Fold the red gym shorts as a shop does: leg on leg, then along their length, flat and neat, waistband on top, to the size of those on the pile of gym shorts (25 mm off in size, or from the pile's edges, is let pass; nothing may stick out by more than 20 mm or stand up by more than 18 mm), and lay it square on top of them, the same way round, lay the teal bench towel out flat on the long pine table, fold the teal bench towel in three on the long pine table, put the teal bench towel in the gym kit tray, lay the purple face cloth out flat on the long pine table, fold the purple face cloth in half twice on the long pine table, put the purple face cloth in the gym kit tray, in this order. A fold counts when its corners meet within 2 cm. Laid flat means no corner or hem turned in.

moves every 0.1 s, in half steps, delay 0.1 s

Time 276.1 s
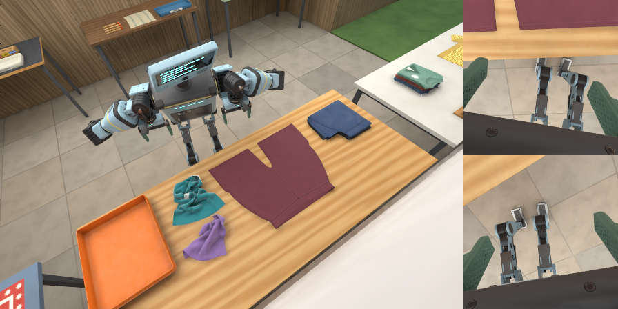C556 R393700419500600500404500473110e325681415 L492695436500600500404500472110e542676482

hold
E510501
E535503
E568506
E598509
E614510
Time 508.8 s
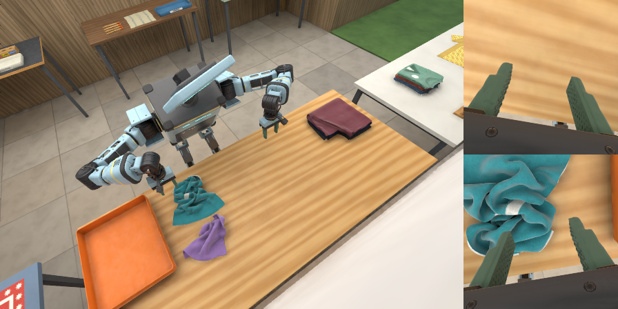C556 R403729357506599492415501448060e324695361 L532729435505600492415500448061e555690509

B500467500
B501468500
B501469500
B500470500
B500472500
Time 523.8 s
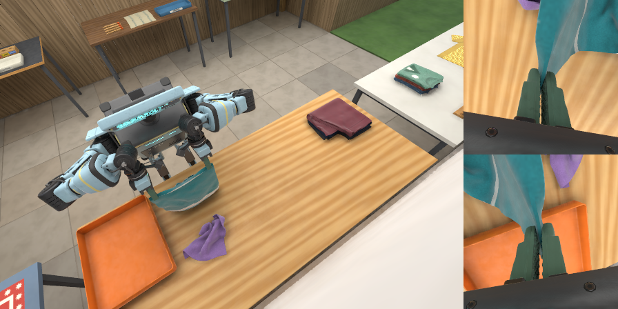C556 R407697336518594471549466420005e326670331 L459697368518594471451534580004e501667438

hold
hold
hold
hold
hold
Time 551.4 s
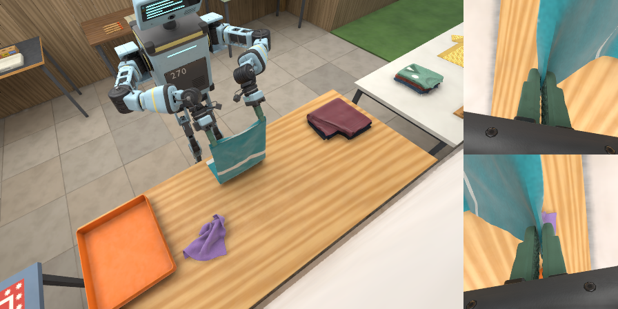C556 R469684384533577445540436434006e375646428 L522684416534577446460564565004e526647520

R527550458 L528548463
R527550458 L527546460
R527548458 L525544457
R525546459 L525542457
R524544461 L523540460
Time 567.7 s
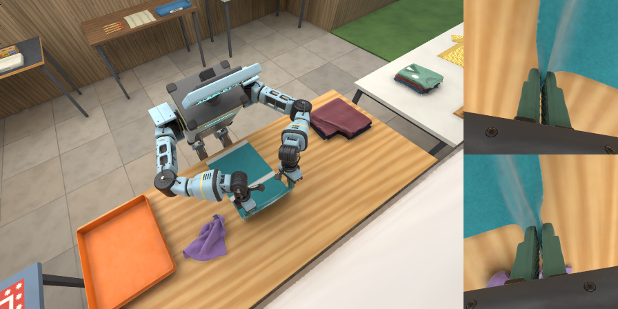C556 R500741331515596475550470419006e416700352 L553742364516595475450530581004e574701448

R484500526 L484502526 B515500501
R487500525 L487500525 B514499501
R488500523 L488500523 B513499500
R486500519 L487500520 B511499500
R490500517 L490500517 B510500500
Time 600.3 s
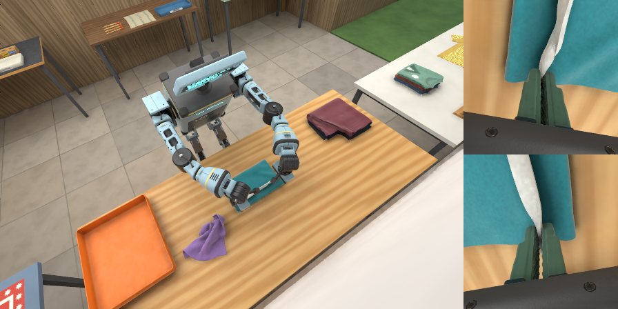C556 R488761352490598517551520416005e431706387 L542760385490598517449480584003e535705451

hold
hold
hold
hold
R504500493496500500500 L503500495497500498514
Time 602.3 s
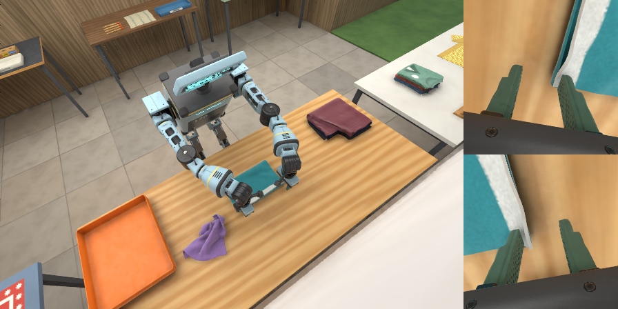C556 R494761341500600500552500415040e433705389 L549761375500600500448500585040e534704450

R496486502498500499503 L499486502498500499503
R494472506497500498505 L499474506497500498505
R493466507497500498500e463480480 L496468510497500498500
R494470513497500498500 L493470512497500498500e536480522
R491474515 L489472514497500498500
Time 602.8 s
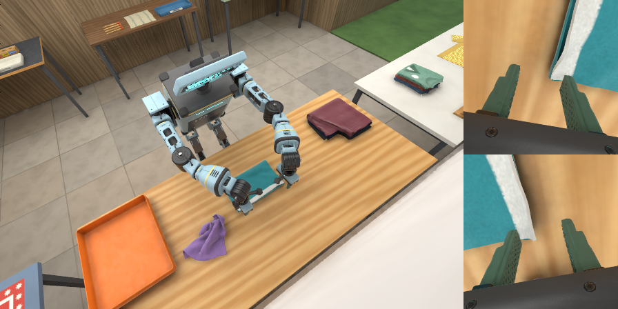C556 R493755343501600497552497415045e426702384 L549756376501600498448503585045e541702455

R487478518499500497500 L488476519
R490486513499500497500 L490486513498500499500
R495496504498500499506 L497494505500500500506
hold
L500500500499500502497
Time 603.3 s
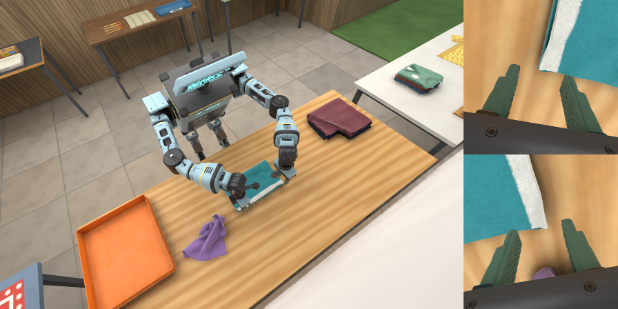C556 R491752345503600495552494415051e420701381 L547751379503600496448505585051e546700458

R500500500502500501497
hold
hold
hold
hold
hold
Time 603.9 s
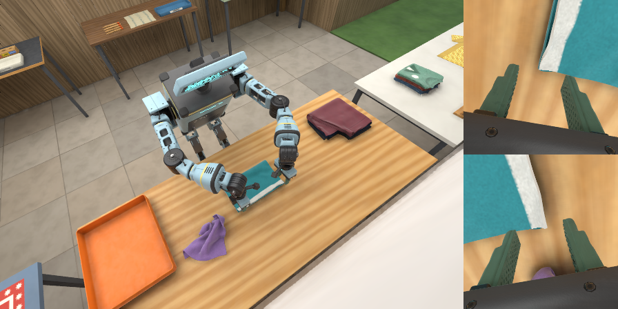C556 R491752345502600496552495415048e420701382 L547751379502600496448505585048e546700459

L501500498
L499500497
hold
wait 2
R500506496500500500503 L503506499500500500503
R501512491500500500496 L504514498502500501496
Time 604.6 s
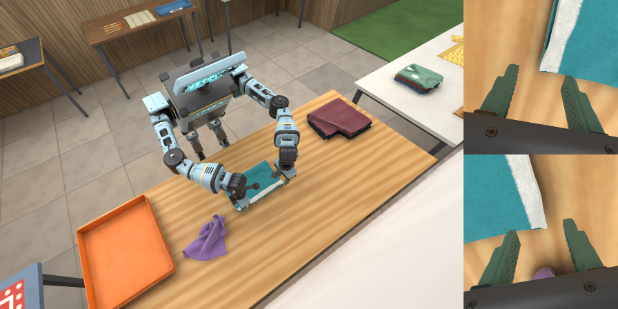C556 R491752345502600496552495415049e421701382 L547751379502600496448505585048e546700458

R502516489502500501500 L502518497
R503518488502500501491 L501518494502500501500
R503518488502500501500 L502520492
R502520489502500501500 L502522492503500499496
R504522490502500501500 L504524493503500499500
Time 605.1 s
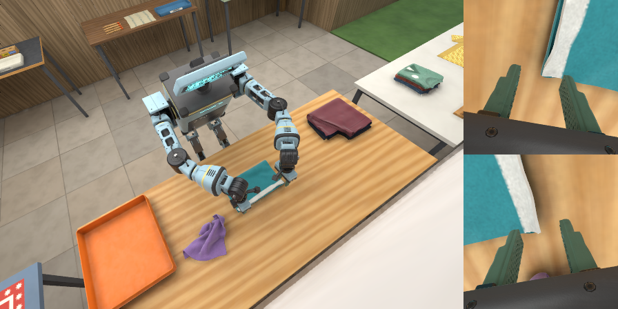C556 R492756342502600497552497415041e425703384 L547756377501600497448503585040e542703456

R505524491 L503524495502500501500
R504524493 L503524495
R503524495500500500503 L502524497
R504522498 L500522496
R503522499500500500496 L501520498
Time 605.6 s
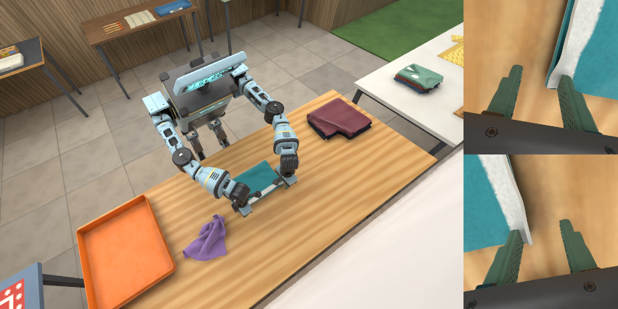C556 R493763341501600498552498415044e429706386 L548763376501600499448502585040e539706453

R501520498 L501520498
R500516500 L503516499
L500510500
hold
L501506498
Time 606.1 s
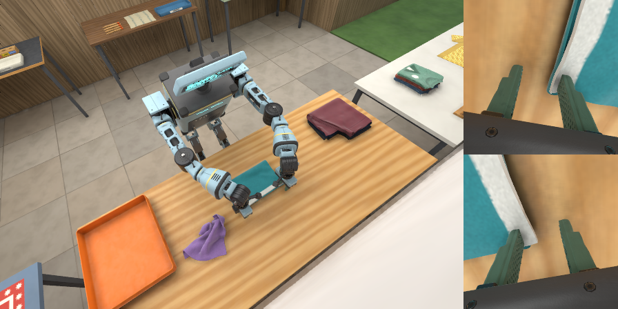C556 R493765341501600498552498415040e430708387 L548766376501600498448502585040e538707453

hold
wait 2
R501498498 L503496499
R501488498500500500504 L504486500500500500505
R501482498 L504476500
R500476500 L502470501
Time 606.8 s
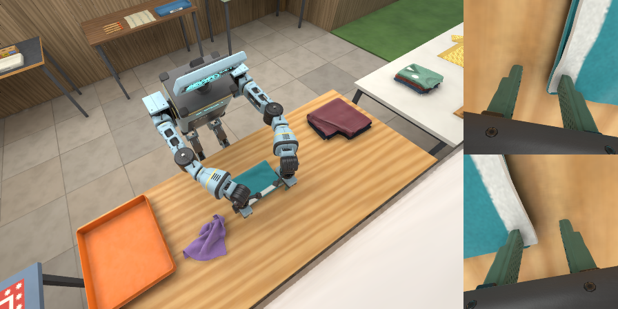C556 R493764340501600499552498415044e430707387 L549764376501600499448501585045e539706453

R499472506500500500500 L496470502
R500472512502500501506 L491472504502500501506
R498474518 L484474507
R499476521502500501504 L479478511502500501503
R496480521 L482482515e519486512
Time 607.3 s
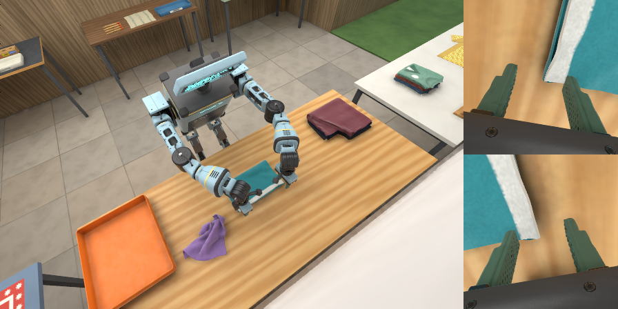C556 R493757343501600499552499415054e426704385 L546756377500600499448501585054e542703455

R496484521502500501500 L485486512
R497492512 L491492506
R500498504 L496498502502500501500
hold
L500500500
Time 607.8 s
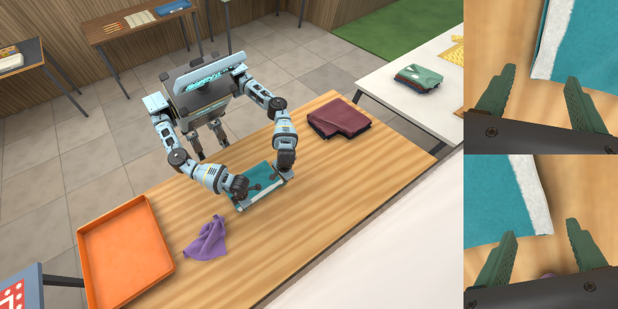C556 R492754347500600500552500415054e424703383 L544754379500600500448500585054e543701456

hold
hold
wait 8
R501508506503500502504 L497508501503500502500
R502518508509500505503 L494518501509500505505
R502526508512500507500 L493526500512500507500
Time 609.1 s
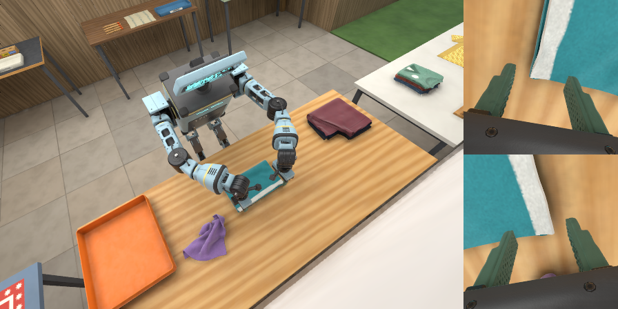C556 R492755347499600502552502415058e427704385 L543755380499600502448497585054e541702455

R499526506512500507500 L493526500512500507500
R497526505510500506500 L494528501510500506497
R498528503507500504500 L496530502507500504500
R500528500 L499530502503500502500
R499528497 L499528502
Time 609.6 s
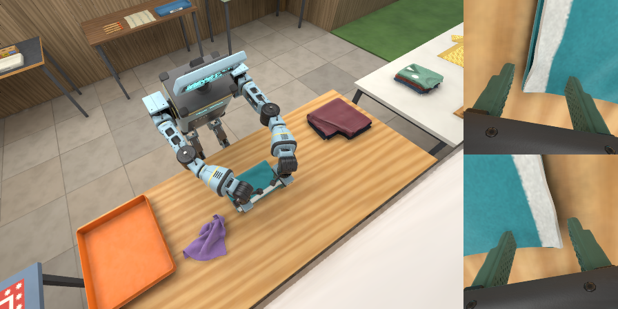C556 R492763349494599511552513415057e434707390 L542763380493599511448487585056e532706450

R499524497 L500526500
R499522497 L502520501
L500510500
hold
L500502500
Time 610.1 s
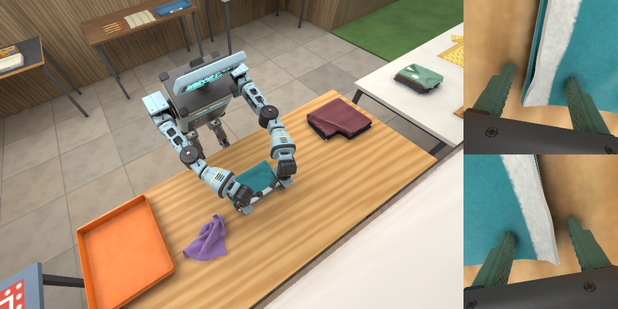C556 R492767348493599511552513415057e435709391 L542767380493599511448487585056e532708450

R498502499
hold
hold
R499502502500500500495 L499500502500500500495
R498502503500500500489 L498500503500500500490
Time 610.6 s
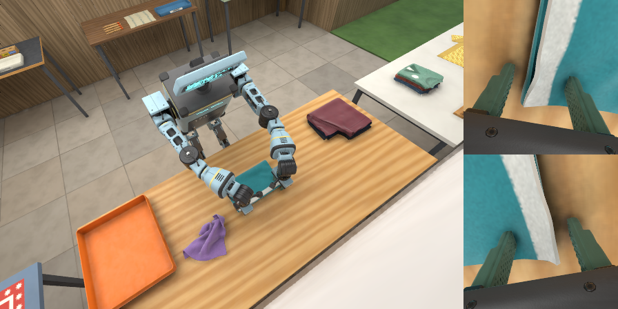C556 R492768348494599511552512415057e434709390 L542768380493599511448487584056e532708450

R496502507 L497502505
R498502508500500500494 L498502503500500500494
R497502505 L498500503
R497502505500500500492 L497500505500500500492
R499502506e491494492 L497502505
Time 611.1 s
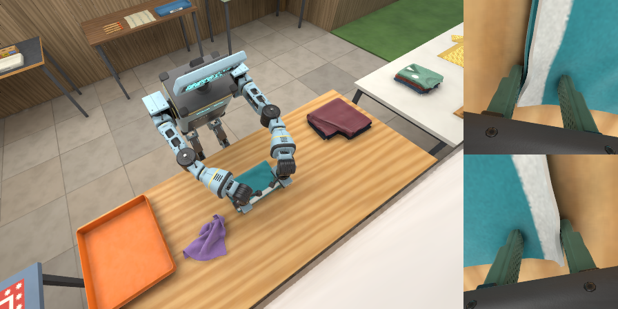C556 R491768350493599511552513415034e431710388 L541767381493599511448487584034e536708452

R497502505500500500495 L497502505500500500495
R496500507 L497502505
R496502507500500500493 L499502506500500500494
R496502507 L496502507
R494502506502500501494 L495502509500500500493
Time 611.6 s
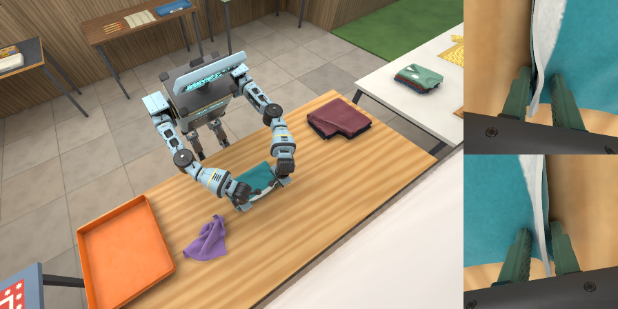C556 R490767352493599510552512415021e427709385 L540767383493599511448487585022e539709454

R494502506 L498502508
R494504506500500500494 L499502506500500500494
L498502503
R496506502
R499506502
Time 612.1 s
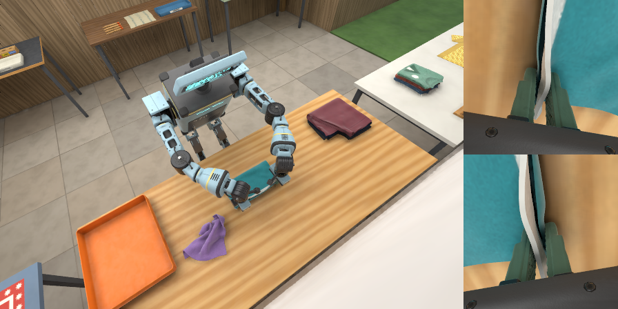C556 R489767353494599511552512415012e425709384 L539767384493599511448487585012e541709455

hold
R500506500502500501495 L499504502502500501495
hold
hold
hold
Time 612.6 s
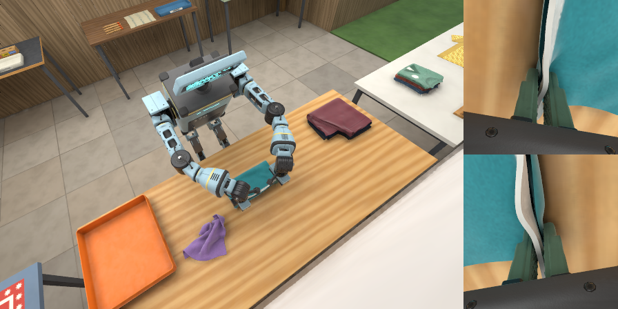C556 R489767353493599511552513416008e425709385 L539767384493599511448487585008e541709455

hold
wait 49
R498500499498500499500 L504500500
R497492501 L503490502498500499500
R497484501 L502482501
R499480502497500501500 L500478500499500497500
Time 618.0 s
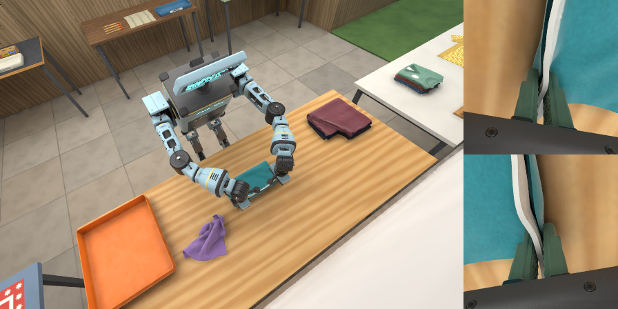C556 R489765353494599511552512416007e424708383 L539765385493599511448487585008e543708456

R500476500 L499474502499500497500e507480504
R499476502498500499500 L499474502498500499500
R501478503 L499478502497500501500
R501484503498500499500 L499484502498500499500
R499490502 L500488500
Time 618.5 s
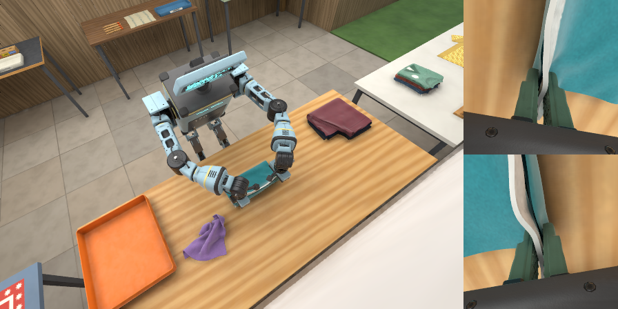C556 R489759354494599509552510415007e422706382 L539759385494599509448489585008e545704457

hold
R500500500
hold
hold
hold
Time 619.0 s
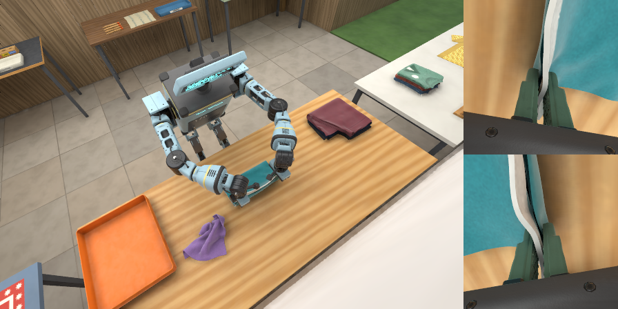C556 R489759354494600508552510415007e422705382 L539758385495599509448490585008e545704457

R495490504 L497490505
R492478509498500499500 L494480510498500499500
R489468514497500498500 L492470516497500498500
R488464516497500498500 L490468520
R488464516 L488464519498500499500
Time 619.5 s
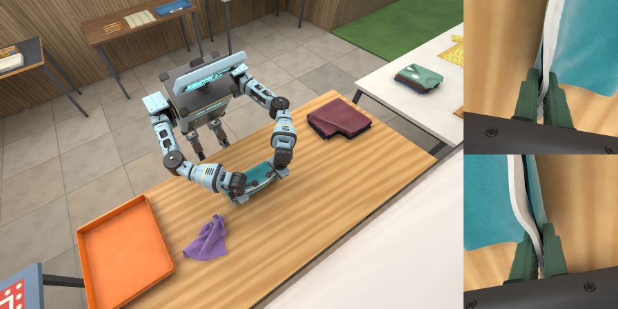C556 R487754356495600506552508415007e417703380 L538753387496600507448492585008e549702461

R487464518498500499500 L487462520497500498500
R485462524497500498500 L486462522497500498500
R484460526495500497500e467478489 L483464524497500498500e520478524
R485460528495500497500 L482464526495500497500
R484458530495500497500 L480462528495500497500
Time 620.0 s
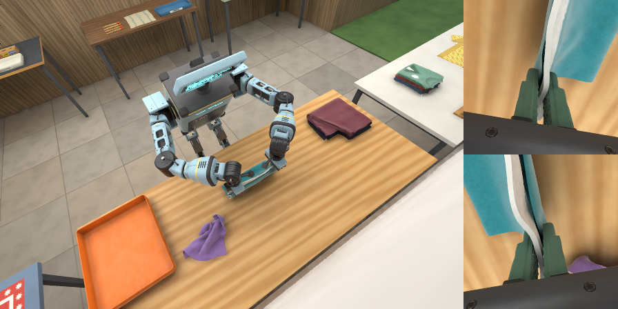C556 R483743362498600503552503415007e409698378 L534743393498600504448496585008e555697466

R483458532495500497500 L481460531495500497500
R483458532495500497500 L483458532495500497500
R483456532495500497500 L483458532495500497500
R481454531495500497500 L482456529493500496500
R482456529493500496500e478472498 L483456527493500496500
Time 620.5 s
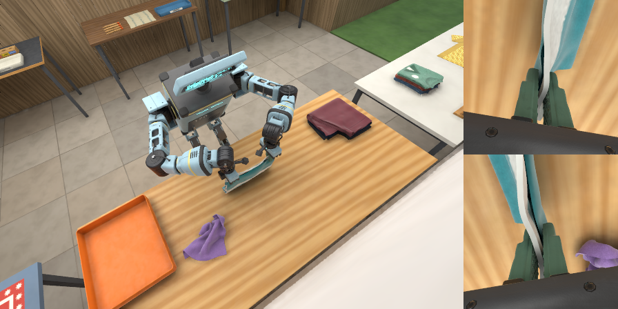C556 R479732371501600497552497415007e402694376 L529732402502600498448503585008e559692472

R485456528493500496500e477462500 L484458526495500497500
R486456527493500496500e477456502 L487456525493500496500e505486508
R485454524493500496500e479462504 L486456522493500496500e505468515
R485454521495500497500e482472503 L487456520493500496500e503452518
R487456518495500497500e486476503 L488452519493500496500e502452520
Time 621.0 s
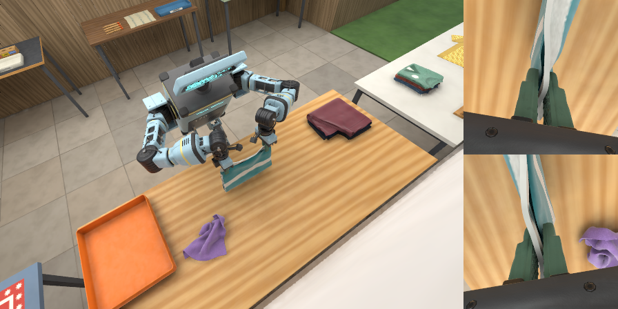C556 R474720378505599491552489415007e397684377 L525720408506599492448510585008e561684477

R491458515493500496500e487466506 L490454517495500497500e501464517
R492462514493500496500e485460509 L491458515495500497500e500472512
R493464512495500497500e486464508 L492460514495500497500e498476511
R494464510495500497500 L493460512495500497500e500478512
R495464511495500497500 L496462510495500497500e498468515
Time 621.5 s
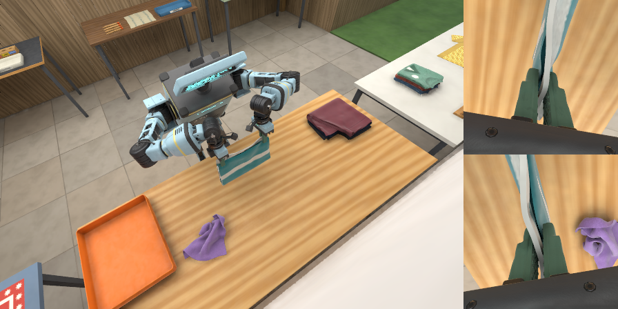C556 R472709382508599485551483416007e393675379 L522709413509599486448516584007e561676480

R495468509495500497500 L498468508495500497500e497464517
R498480503 L500478504e497474512
hold
hold
hold
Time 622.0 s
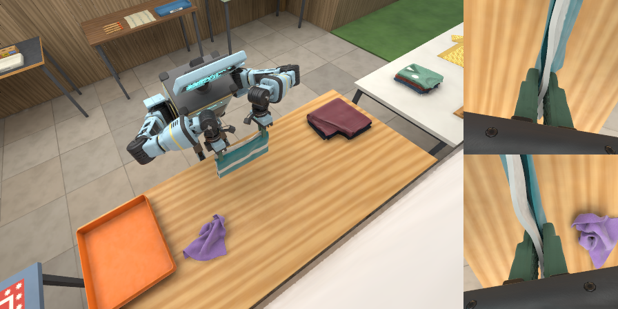C556 R471704383510598483551480416007e393673379 L522703414510598484449519584007e560671482

hold
hold
hold
R500500500
hold
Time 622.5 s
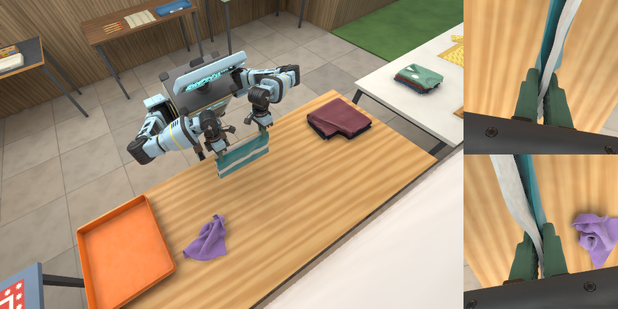C556 R471703383510598483551480416007e393673379 L522703414510598484449519584007e560671482

hold
hold
hold
hold
hold
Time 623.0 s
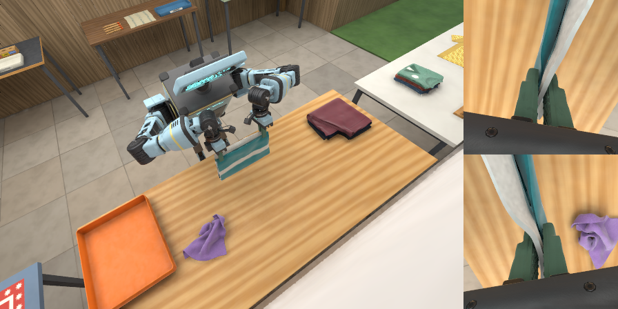C556 R471703383510598483551480416007e393673379 L522703414510598484449519584007e560671482

hold
hold
hold
hold
hold
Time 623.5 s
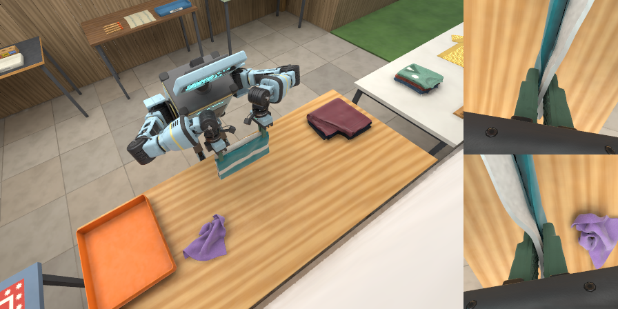C556 R471703383510598483551480416007e393673379 L522703414510598484449519584007e560671482

hold
hold
hold
hold
hold
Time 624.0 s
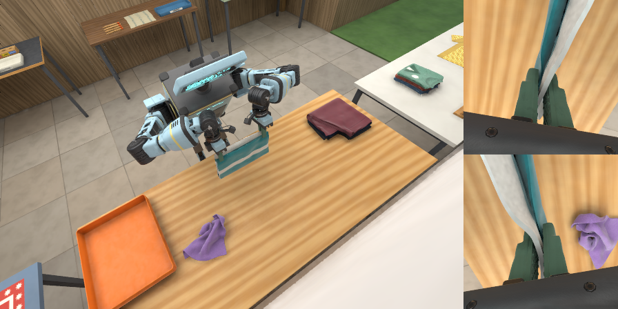C556 R471703383510598483551480416007e393673379 L522703414510598484449519584007e560671482

B500499500
B500497500
B500495500
B499493500
B499491500
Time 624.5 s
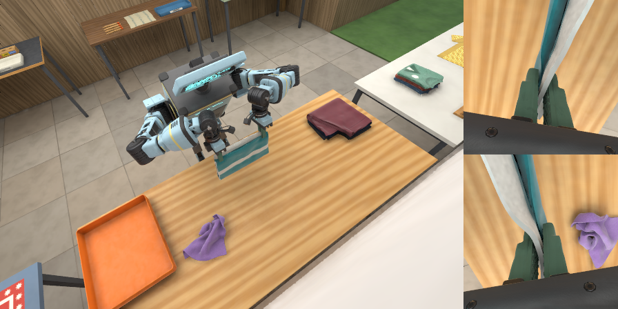C556 R470703382510598483551480416007e391673378 L521703413510598484449519584007e559671481

B499489500
B499487500
B499485500
B499483500
B498481500
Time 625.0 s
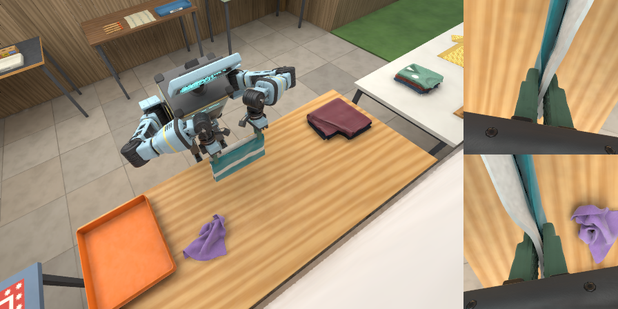C556 R464703379510598483551480416007e385673375 L515703410510598484449519584007e552671478

B498480500
B498478500
B498476500
B498474501
B498473501
